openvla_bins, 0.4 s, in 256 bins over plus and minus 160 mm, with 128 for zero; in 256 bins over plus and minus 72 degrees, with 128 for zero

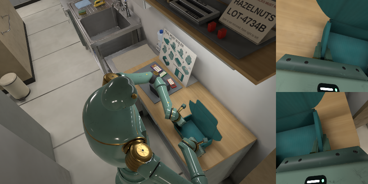R 403 345 1187, 66 23 71, 43 66 -62, 9. L 315 203 1314, 56 34 75, 43 65 -62, 9. Base. Camera 1212, -16 -62 -77

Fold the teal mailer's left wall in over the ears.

128 128 128 128 128 128 1 129 131 133 135 135 121 67 128 128 128
